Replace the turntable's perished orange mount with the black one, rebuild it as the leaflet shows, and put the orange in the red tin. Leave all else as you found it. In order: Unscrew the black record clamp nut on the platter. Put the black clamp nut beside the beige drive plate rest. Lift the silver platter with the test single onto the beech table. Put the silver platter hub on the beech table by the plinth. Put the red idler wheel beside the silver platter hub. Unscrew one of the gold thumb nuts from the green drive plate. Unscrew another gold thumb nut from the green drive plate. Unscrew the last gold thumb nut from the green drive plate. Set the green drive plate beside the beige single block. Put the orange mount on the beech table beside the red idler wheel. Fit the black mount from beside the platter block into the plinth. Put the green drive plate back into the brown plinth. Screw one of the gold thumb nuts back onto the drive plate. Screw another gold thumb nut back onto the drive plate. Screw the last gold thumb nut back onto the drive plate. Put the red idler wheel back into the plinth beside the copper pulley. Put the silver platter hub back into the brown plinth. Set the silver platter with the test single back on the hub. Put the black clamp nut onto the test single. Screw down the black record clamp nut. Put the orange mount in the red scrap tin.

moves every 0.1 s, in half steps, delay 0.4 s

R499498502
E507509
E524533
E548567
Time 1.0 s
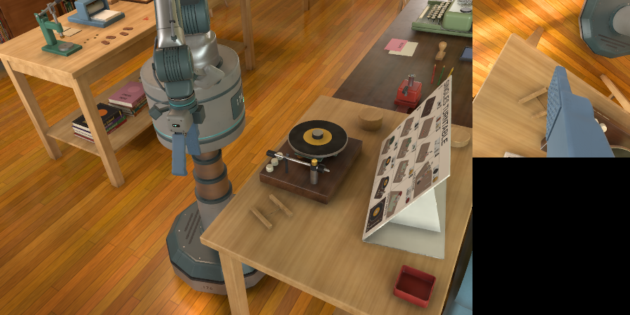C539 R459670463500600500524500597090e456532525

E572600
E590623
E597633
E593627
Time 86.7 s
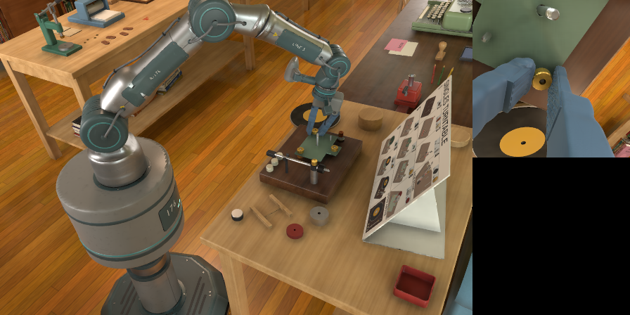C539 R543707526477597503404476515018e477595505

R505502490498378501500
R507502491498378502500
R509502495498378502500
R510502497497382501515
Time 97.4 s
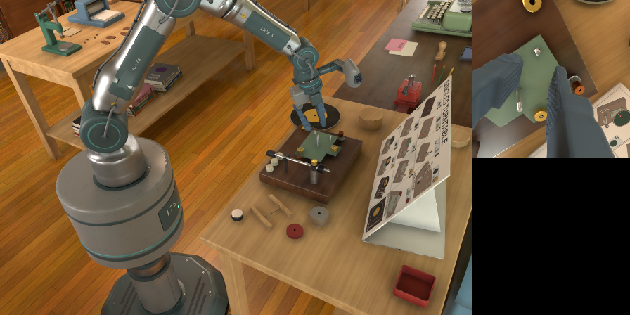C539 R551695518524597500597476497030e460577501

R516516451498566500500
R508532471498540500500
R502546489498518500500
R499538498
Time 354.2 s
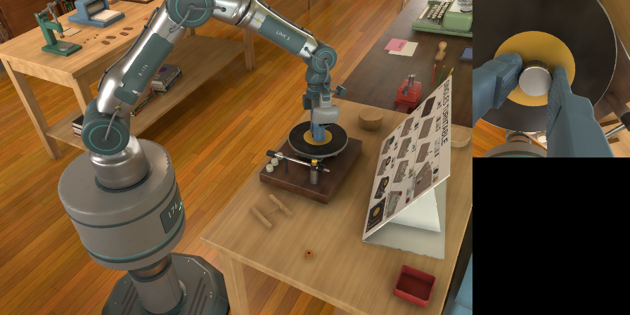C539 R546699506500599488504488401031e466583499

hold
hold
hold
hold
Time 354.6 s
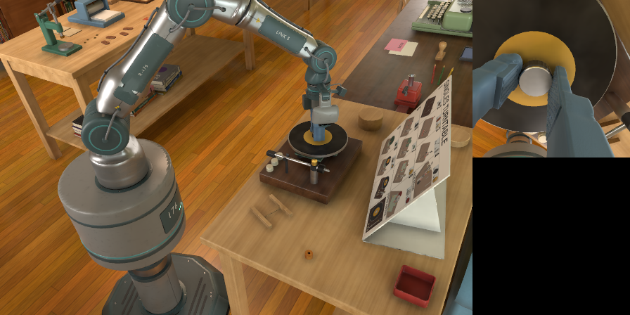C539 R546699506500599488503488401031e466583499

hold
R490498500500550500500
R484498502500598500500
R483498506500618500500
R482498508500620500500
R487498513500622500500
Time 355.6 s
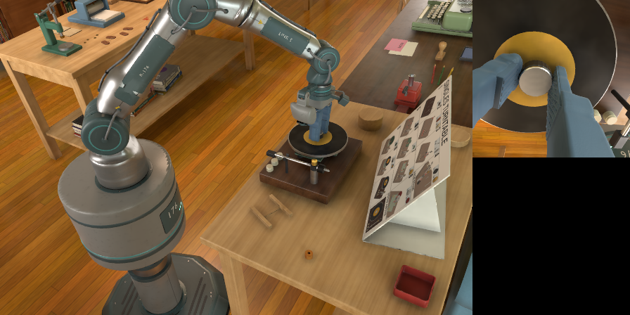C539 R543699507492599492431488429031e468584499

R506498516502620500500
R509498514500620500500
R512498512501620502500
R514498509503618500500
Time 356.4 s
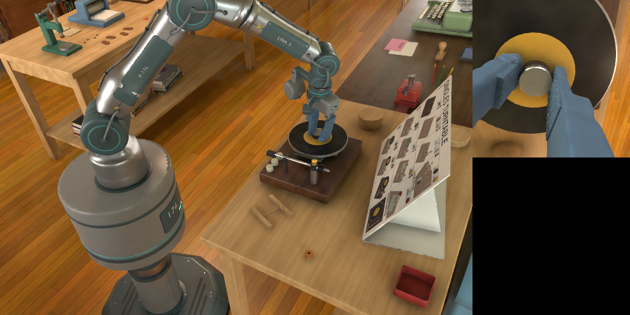C539 R543699514494599510455488589031e467583496

R513498489502620499500
R512498486502620499500
R509498483500620497500
R505498482499620497500
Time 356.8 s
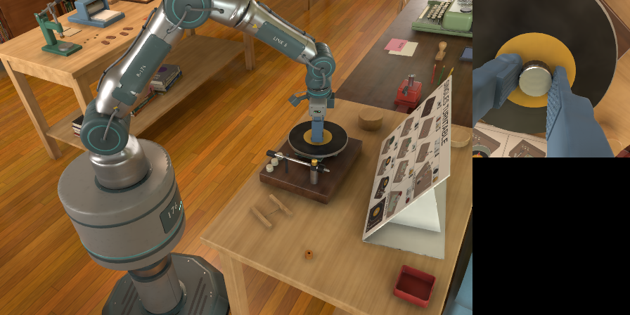C539 R547699514505599511541488591031e465581496

R501498481501620498500
R497498481500620498500
R493498483500620498500
R489498485499620498500
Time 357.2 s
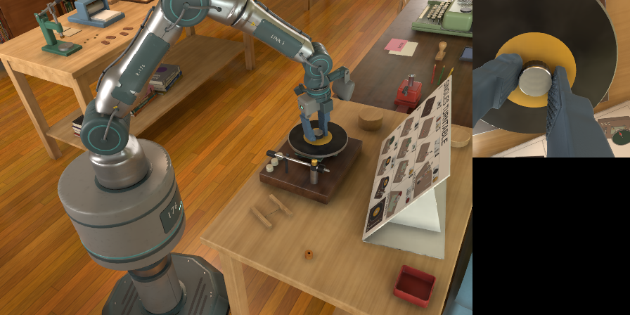C539 R549699512511599504593488535031e465581497

R488496486499612498514
R490496490499570499506
R497494493498518499512
R507492500498456499500
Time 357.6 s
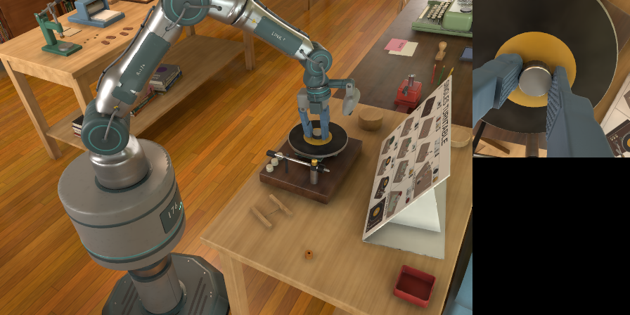C539 R549699508510599494586488450031e465581498

R512494507500408500500
R510496513500388500500
R509496516500384500500
R504496519502384499500
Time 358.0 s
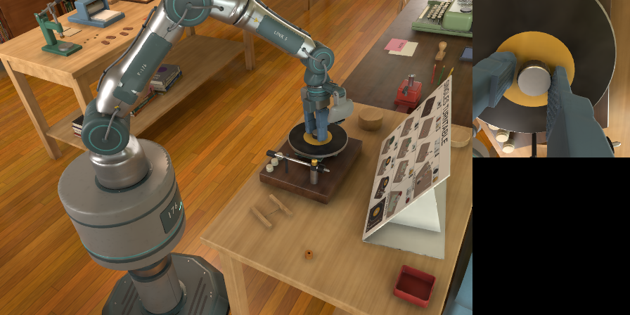C539 R548698506507599490553488416037e465581499

R499496519502384499500
R493496519500384498500
R489498519500382498500
R486498516502382501500
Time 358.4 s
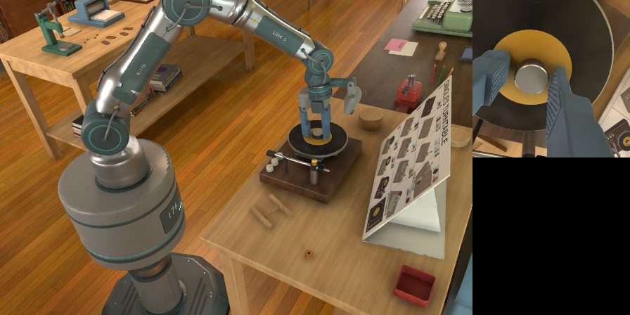C539 R551698509511599497598488482043e465581498

R482498512502384501500
R480496508501384501500
R477496505500384500500
R477498500500384500500
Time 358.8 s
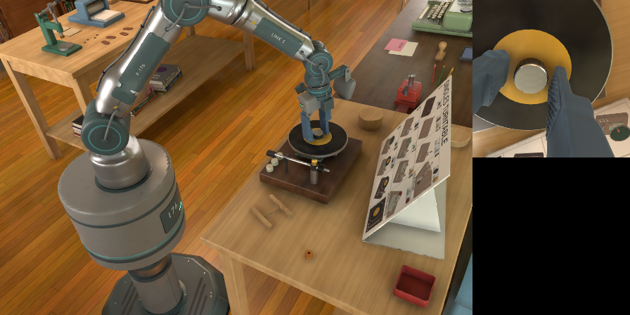C539 R550698513511599506583488554043e465581497

R477500495500384500503
R479498490500384500500
R481498488499392502494
R487500490501432503500
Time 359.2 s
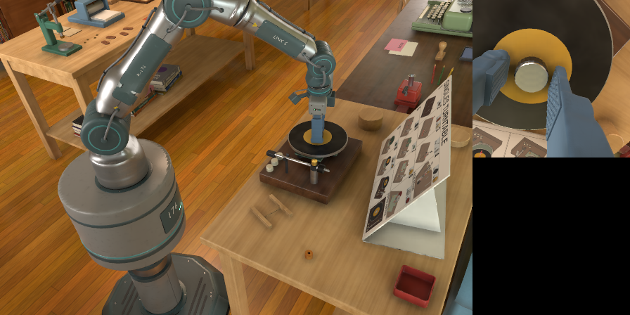C539 R546698515502599512513488598043e466582497

R497502495502474501481
hold
R500498500500510500500
R506500503499552499500
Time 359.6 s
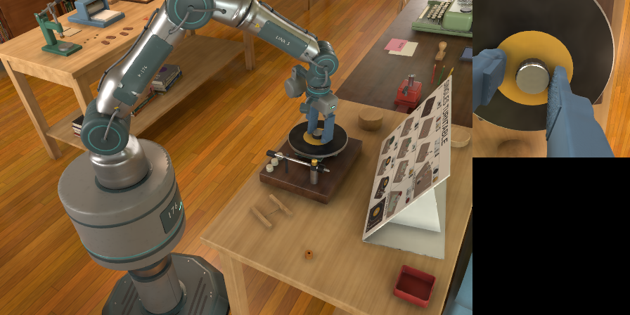C539 R542698514493599509435488575046e467583497

R511500506499594499500
R516500505500616500490
R517500502500620500500
R517498498500622498500
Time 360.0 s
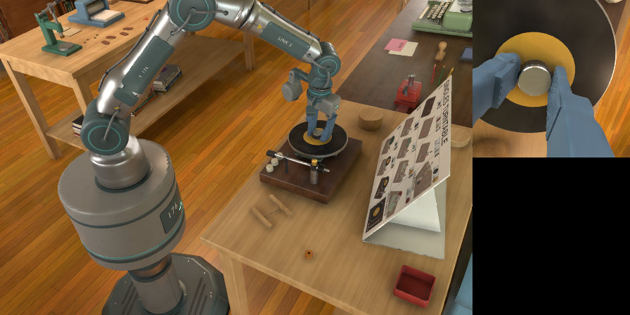C539 R542699513491599509432487572033e468583497

R516498494500622498500
R514498491500620498500
R512498488499620498500
R508498484500620500500
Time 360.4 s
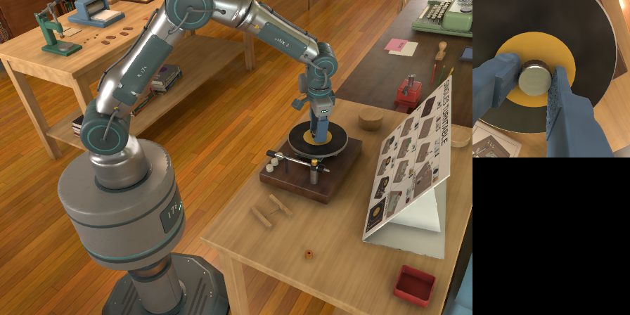C539 R546699514500599512509488599032e466582496

R506498484500612500500
R501498489501572498500
R499498496501528498500
hold
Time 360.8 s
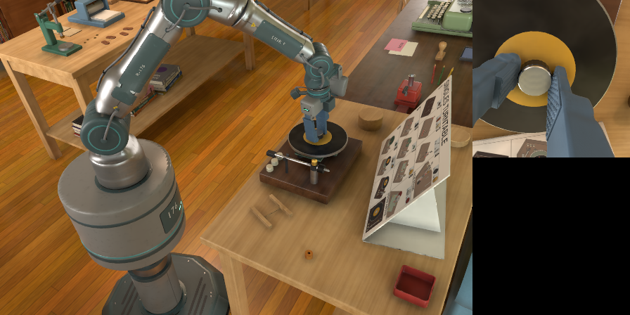C539 R549699513509599508576488564032e465581497

hold
R500496498500502498514
R500492498500502498510
R502490498
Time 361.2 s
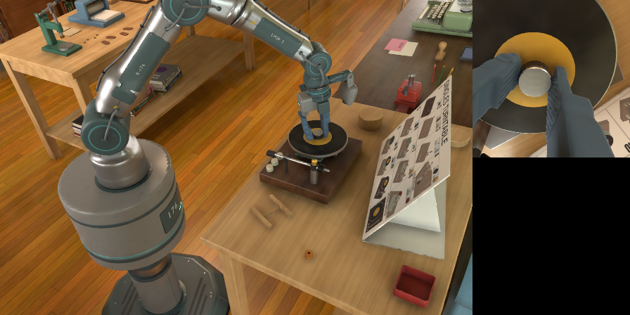C539 R550699511512599502598488516032e464581498

R500486498
R498478500
R497464495500498500500
R497454469500490500500
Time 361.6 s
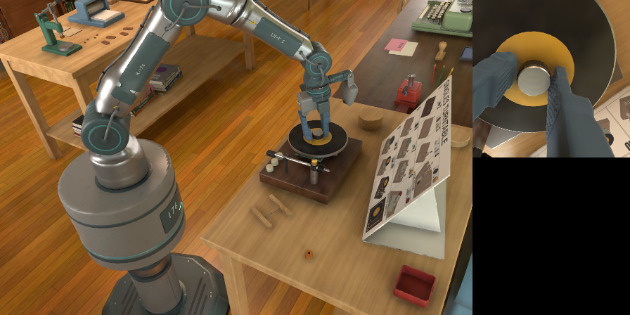C539 R550698511512599502598488515042e464580498

R494452436500480498490
R491462407502472498500
R487478390502466499500
R487494383501464498500
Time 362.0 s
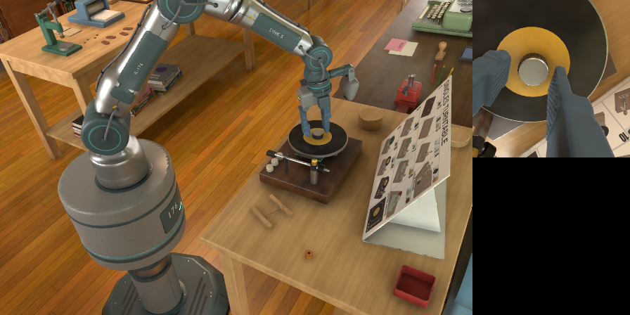C539 R550692509512599502598488518042e461578496

R488502383499464497500
R486514384501464498500
R487526384501464498500
R487538388501466498500
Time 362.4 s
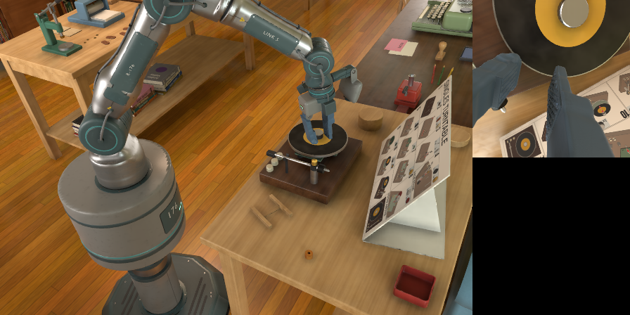C539 R548687487513599506590486541032e458575485

R487548395498466499500
R489556400498468499500
R491560404500470497500
R490562411501472499500
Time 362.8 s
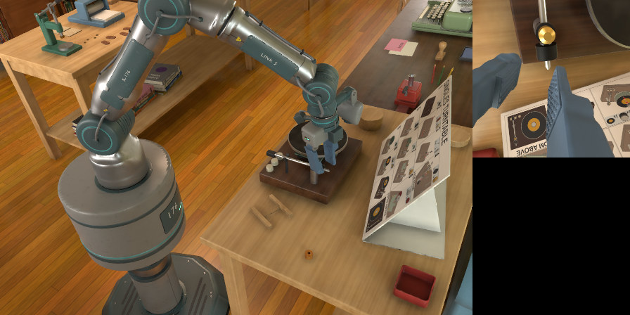C539 R546692462512599511576484563032e460577473

R491560421499474498500
R491556449499482498500
R494548477
R498528497
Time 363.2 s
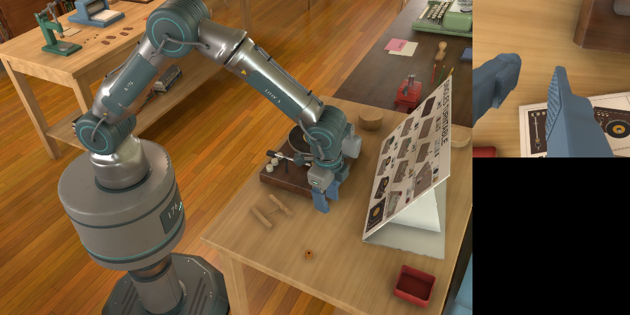C539 R544705441510598515560482578032e466586460

hold
hold
R498496501
hold
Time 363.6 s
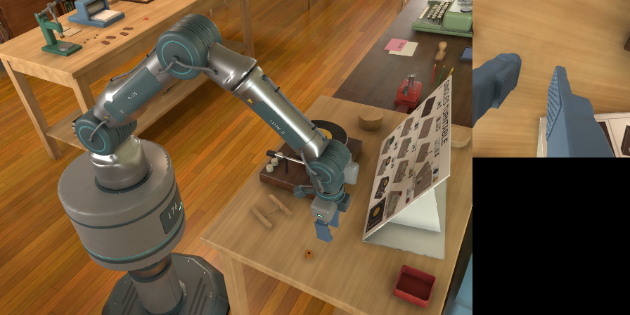C539 R543716434509598516553482583032e469591455

hold
R499496503
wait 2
R499498503
hold
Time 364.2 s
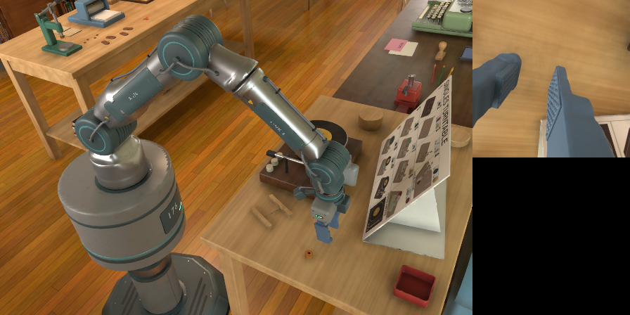C539 R543716434510598515553482583032e469592455

hold
R474488479
R449478454
R432474439500500500500
